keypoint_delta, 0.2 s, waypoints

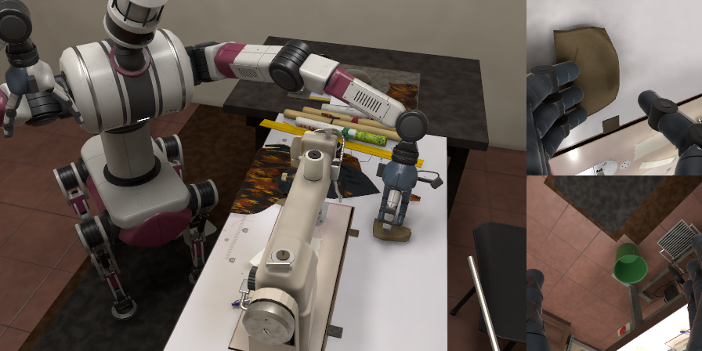R -491 616 975, 0 100 0, 87 0 49, 126, tips 0 -75 145, 23 74 147, 0 74 147, -23 74 147. L 301 842 894, -17 90 -40, -35 -44 -83, 49, tips 0 31 145, 23 -38 146, 0 -36 147, -23 -32 146. Camera 1649, 0 62 79, 100 0 0

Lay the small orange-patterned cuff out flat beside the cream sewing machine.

R500501499500499501500499501t500500500i500500500m500500500r500500500 L516464510503503506500498499t500500500i500499500m500500500r500500500
